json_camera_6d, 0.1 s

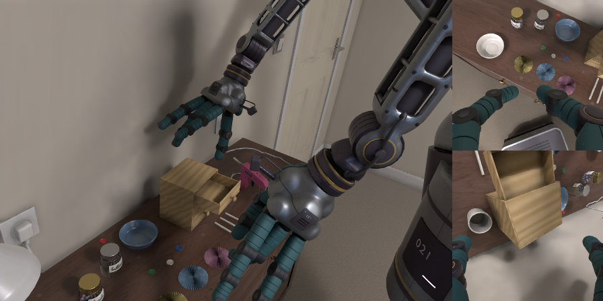R -81 -13 1161, -46 89 8, -50 -19 -84, 202, tips 0 -120 232, 37 164 207, 0 116 235, -37 164 206. L 30 193 768, -63 61 49, 13 -53 84, 32, tips 0 31 232, 37 -163 208, 0 -29 235, -37 -163 208. Camera 799, 10 -86 -51
{"right": {"position": [-0.081, -0.013, 1.161], "rotation": [0.732, 0.426, -0.531, -0.504, -0.186, -0.844], "gripper": 0.202, "thumb": [0.000, -0.120, 0.232], "index": [0.037, 0.164, 0.207], "middle": [0.000, 0.116, 0.235], "ring": [-0.037, 0.164, 0.206]}, "left": {"position": [0.030, 0.193, 0.768], "rotation": [-0.769, -0.588, -0.251, 0.133, -0.531, 0.837], "gripper": 0.032, "thumb": [0.000, 0.031, 0.232], "index": [0.037, -0.163, 0.208], "middle": [0.000, -0.029, 0.235], "ring": [-0.037, -0.163, 0.208]}}

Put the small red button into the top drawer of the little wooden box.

{"right": {"position": [-0.089, -0.017, 1.153], "rotation": [0.731, 0.439, -0.523, -0.505, -0.167, -0.846], "gripper": 0.190, "thumb": [0.000, -0.109, 0.232], "index": [0.037, 0.164, 0.207], "middle": [0.000, 0.107, 0.235], "ring": [-0.037, 0.164, 0.206]}, "left": {"position": [0.030, 0.193, 0.768], "rotation": [-0.769, -0.588, -0.251, 0.134, -0.531, 0.837], "gripper": 0.031, "thumb": [0.000, 0.031, 0.232], "index": [0.037, -0.164, 0.207], "middle": [0.000, -0.028, 0.235], "ring": [-0.037, -0.164, 0.207]}}
